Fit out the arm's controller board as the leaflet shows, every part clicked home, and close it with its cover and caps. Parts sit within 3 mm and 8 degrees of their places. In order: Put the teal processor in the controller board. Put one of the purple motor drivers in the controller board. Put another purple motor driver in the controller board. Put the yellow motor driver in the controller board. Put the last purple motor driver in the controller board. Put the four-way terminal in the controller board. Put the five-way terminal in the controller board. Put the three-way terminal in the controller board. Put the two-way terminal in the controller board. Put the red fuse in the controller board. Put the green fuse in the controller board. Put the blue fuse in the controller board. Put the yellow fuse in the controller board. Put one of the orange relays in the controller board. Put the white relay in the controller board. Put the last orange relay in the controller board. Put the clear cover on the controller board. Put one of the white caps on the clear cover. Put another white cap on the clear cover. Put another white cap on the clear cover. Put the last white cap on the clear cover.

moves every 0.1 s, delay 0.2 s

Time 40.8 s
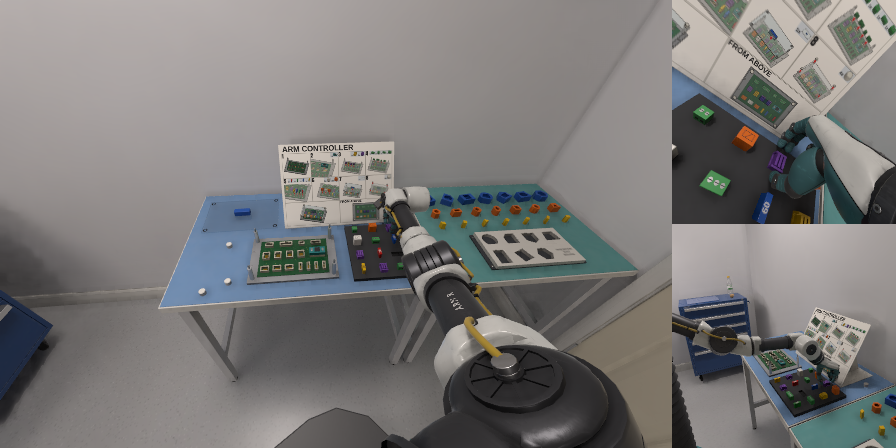C542 R556662426500600500491500600038t515520624i523573625m506573625r490540566l479539560e549597324 E464540

hold
hold
Rt500504500i500495500m500495500
hold
Rt500504500i500495500m500495500
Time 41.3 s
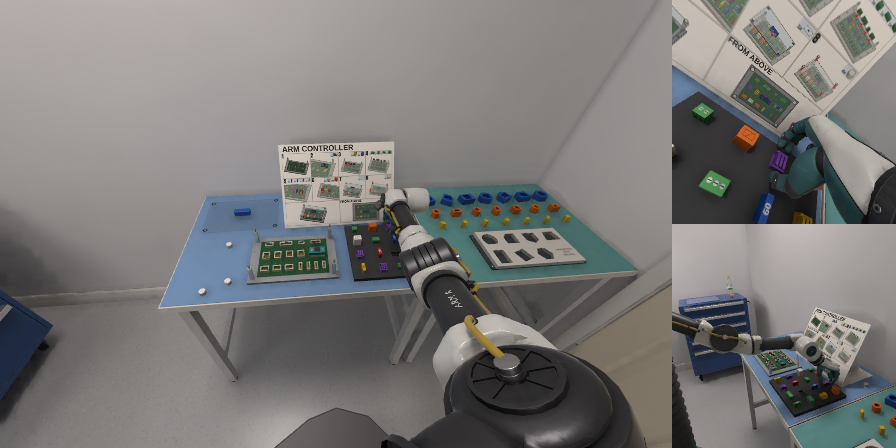C542 R557663426500600500490500600037t515521624i523573625m506573625r490540566l479539560e548596325 E464540

Rt500503500i500495500m500495500
Rt500503500i500495500m500495500
Rt500498500i500495500m500495500
Ri500494500m500498500
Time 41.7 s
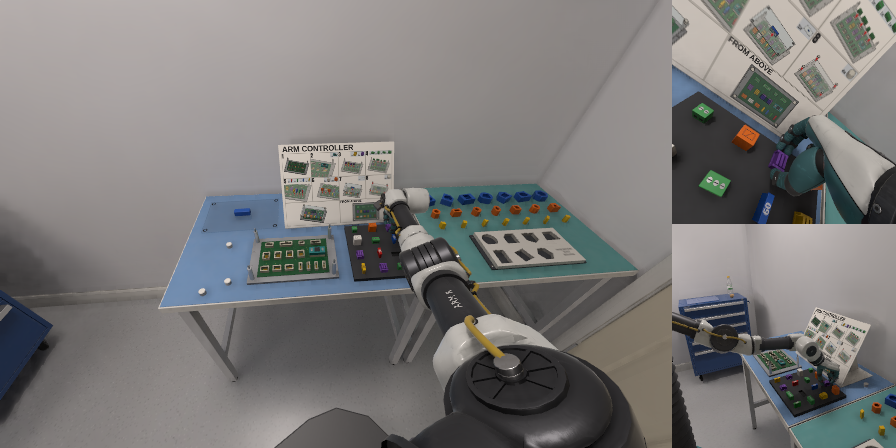C542 R557663426500600500490500600026t515525624i523566626m506566625r490540566l479539560e548596325 E464540

Rt500507499i500497499m500498499l500500499
Rt501521495i499494497m500494497r500501498l500500498
Rt503531490i498489495m499488494r500500497l501500497
Rt503531489i498486495m499486494r500500497
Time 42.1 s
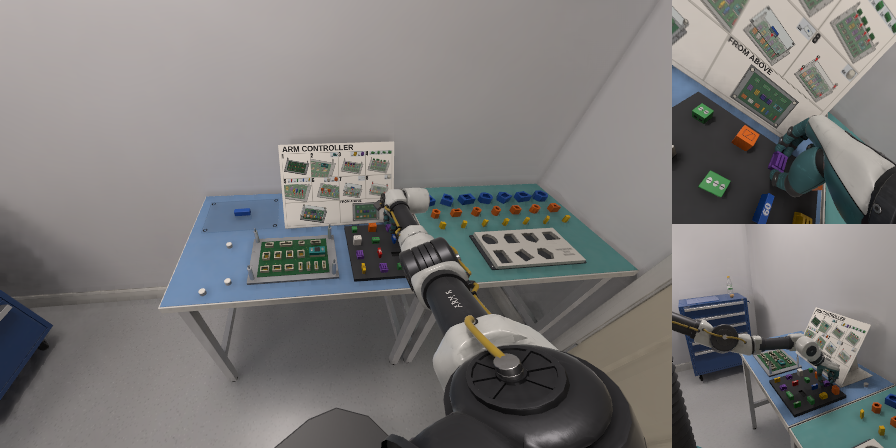C542 R557663426500600500490500600024t515524624i524563626m506563625r490540566l479539559e548596325 E464540

R500497497i498485495m499485493r500500497l501501497
Rr500500497
Rr500500497l500500498
Rr500500497l500500498
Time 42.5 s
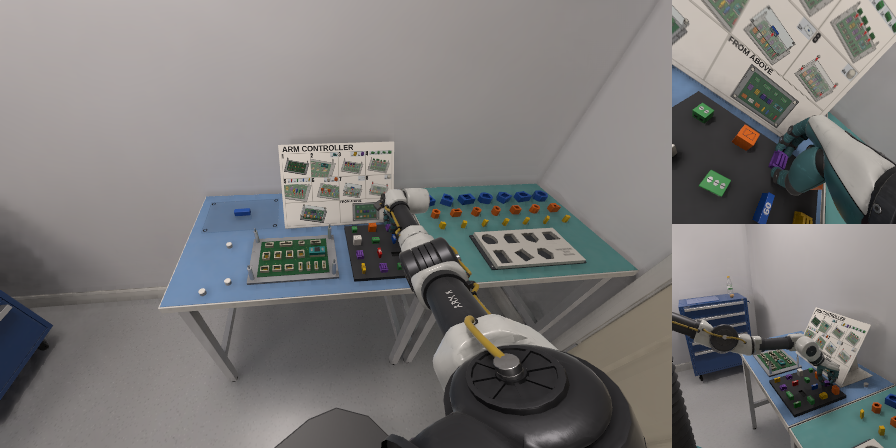C542 R557663426500600500490500600021t515527624i524563625m506563625r490540562l479539556e548596325 E464540

hold
Rr500501497l500501498
R499495497
R499493497
R500492497r499501499l500501499
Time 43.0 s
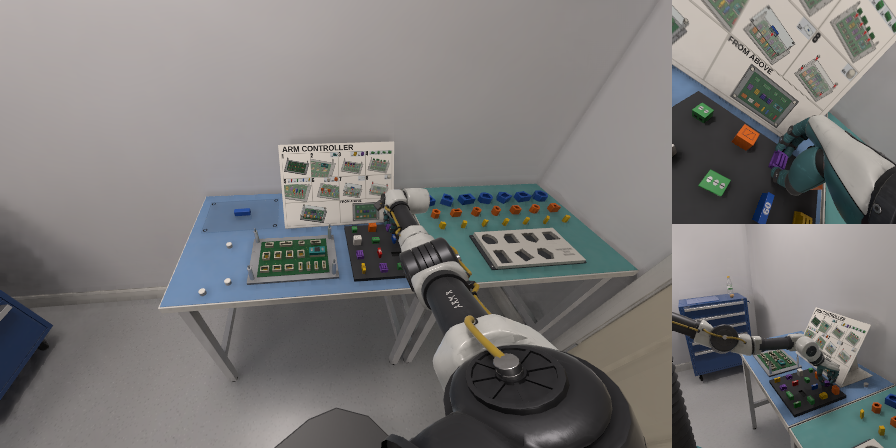C542 R557663426500600500490500600021t515527624i524563625m506563625r490540559l479540553e548596325 E464540

R501492497
R500491497
R500491497i498485495r500501499l500501499
R500492497
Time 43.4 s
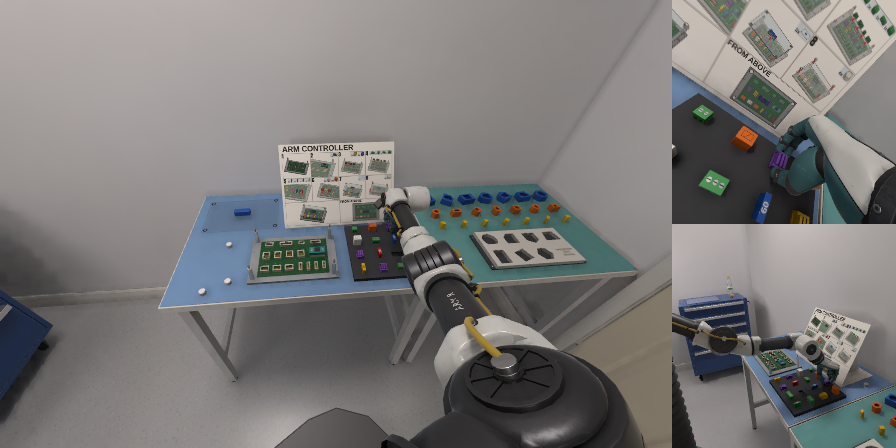C542 R557661426500600500490500600021t515527624i524563625m506563625r490542557l478541552e549598324 E464540

R500491497
R499487498
R498483498
R497480497500500501500
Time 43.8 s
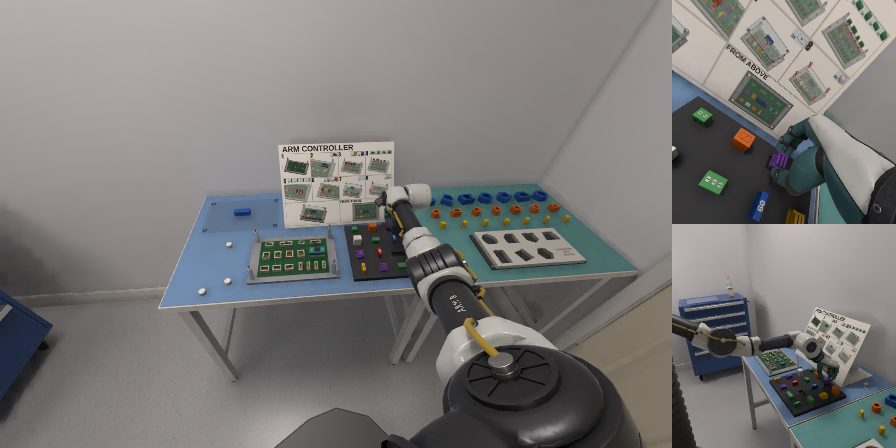C542 R557659426500600500491500600021t515527624i524563625m506563625r490542556l478542551e551599323 E464540

R491481494
R483486490
R474493485
R468496483
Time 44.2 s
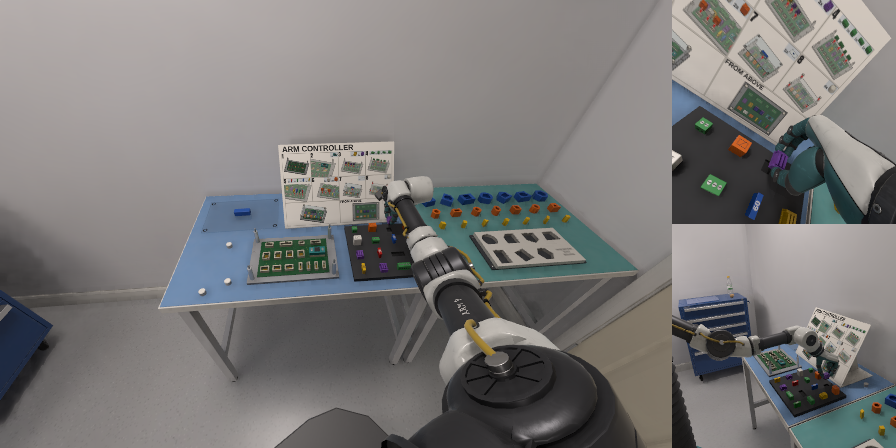C542 R555652426499600500491500600021t515527624i524563625m506563625r490542556l478542551e554600321 E464540

R467497482
R466498481
R467498480500500499500
R466498480
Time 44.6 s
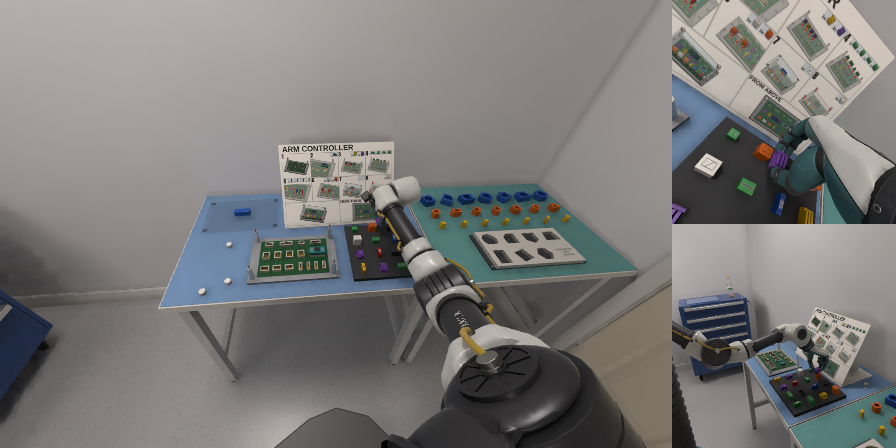C542 R543651420499600500491500600021t515527624i524563625m506563625r490542556l478542551e555607315 E464540

R466498481
R466499482
R465498482
R465499482
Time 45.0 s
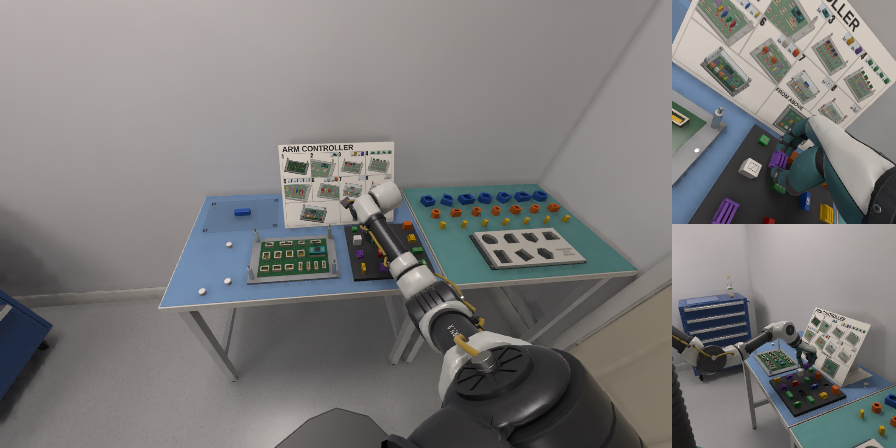C542 R530651413500600500491500600021t515527624i524563625m506563625r490542556l478542551e551613310 E464540

R465499481
R465499481500499500500
R465499482
R466499484
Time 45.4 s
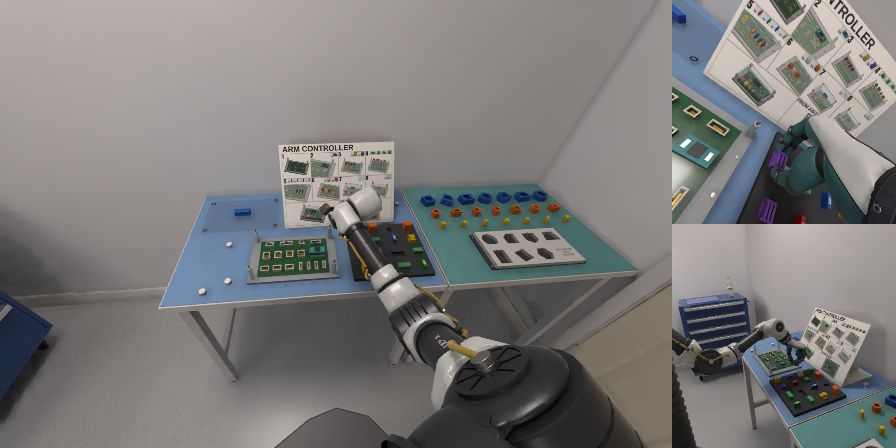C542 R516651406500600500491500600021t515527624i524563625m506563625r490542556l478542551e543618306 E464540

R465498486
R464497488
R462497489
R462497490
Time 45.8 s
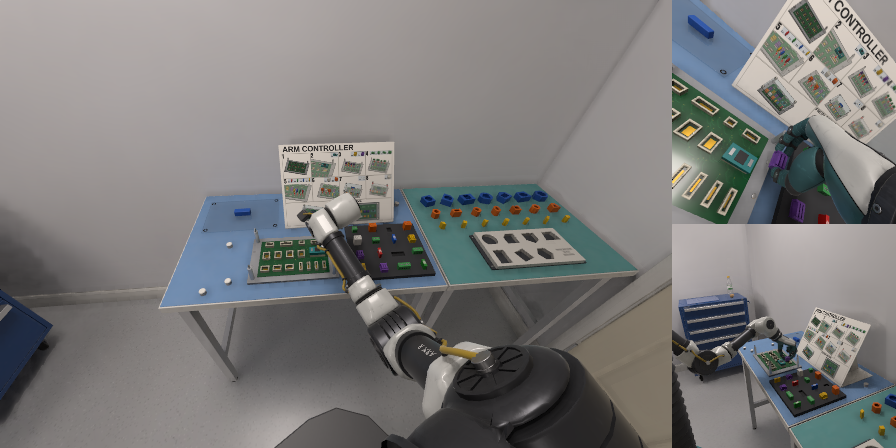C542 R501651400500600501490500599021t515527624i524563625m506563625r490542556l478542551e532622302 E464540

R464497491
R466497492
R473501493
R481506494t504530488i497484494m500486494r500501500
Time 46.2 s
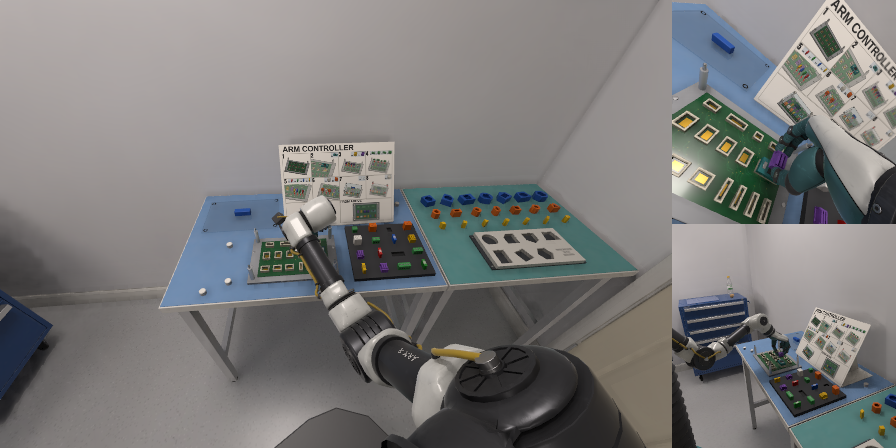C542 R486651396500600500490500599021t515527624i524563625m506563625r490542556l478542551e519622300 E464540

R490511496
R496512498
R499510499
R500507499
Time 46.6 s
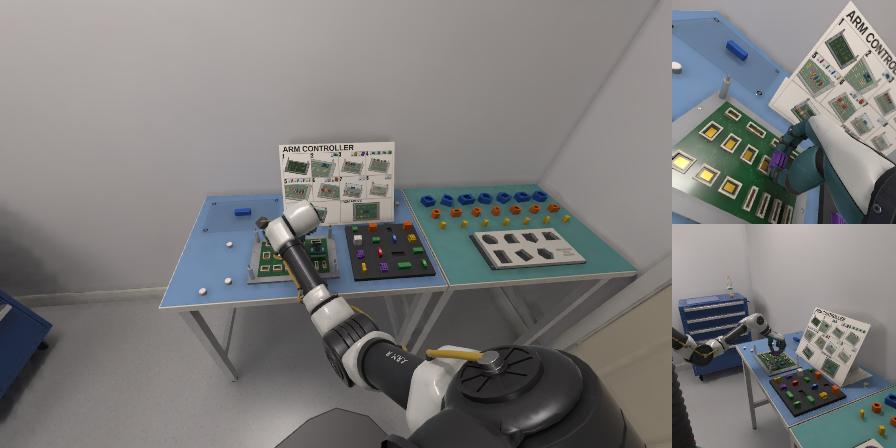C542 R478654394500600500490500599021t516527624i523563625m507563625r490543556l478542551e513621298 E464540

R499503498
hold
hold
R500498499
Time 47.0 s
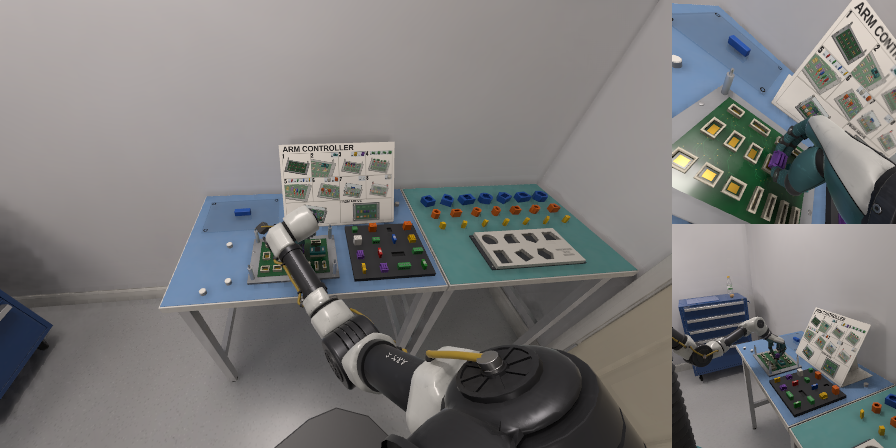C542 R478658394500600500490500599021t516527624i523563625m507563625r490543556l478542551e513621297 E464540

hold
hold
hold
R500499500
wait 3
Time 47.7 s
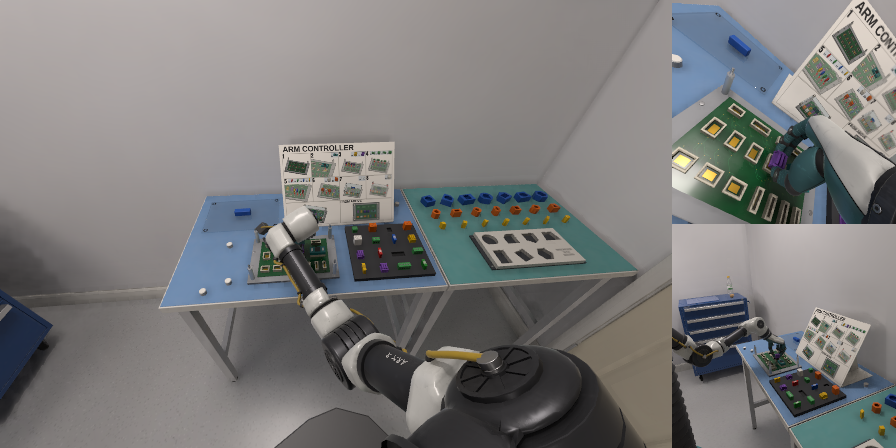C542 R478658395500600500490500599021t516527624i523563625m507563625r490543556l478542551e513621298 E464540

R501498499
R502500499
R502501500
R501502500
R500501500
hold
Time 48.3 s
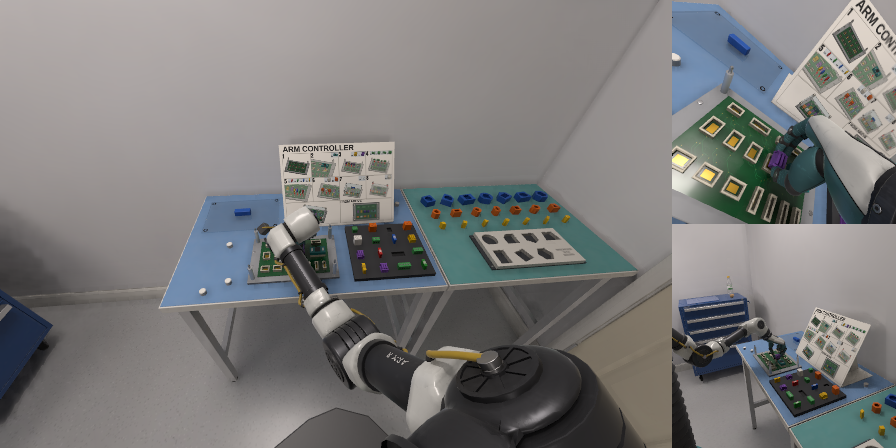C542 R478659395500600500490500599021t516527624i523563625m507563625r490543556l478542551e513621298 E464540

R500499499501500500500
hold
hold
R499500499
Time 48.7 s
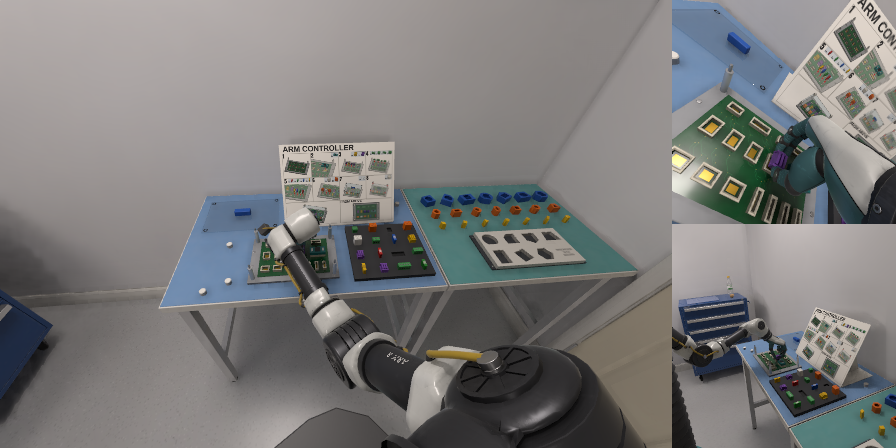C542 R478659395500600501490499599021t516527624i523563625m507563625r490543556l478542551e513621298 E464540

hold
R499501499
hold
R500498499
hold
